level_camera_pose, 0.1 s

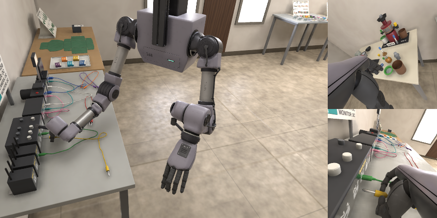R -547 868 915, -36 93 -2, -7 -1 100, 2, tips 16 34 108, 22 56 110, 5 45 62, -12 44 55, -28 40 50. L 76 635 514, 0 100 0, 49 0 87, 96, tips 15 12 123, 26 -106 124, 5 -106 125, -16 -106 122, -40 -102 103. Base. Camera 897, 4 57 82, 100 -6 0
R363717479464593498493499600002t500500500i500500500m500500500r500500500l500500500 L519659379500600500549500587096t500500500i500500500m500500500r500500500l500500500 B500500500

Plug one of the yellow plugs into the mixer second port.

R363717478466594498490499600000t503509496i500492496
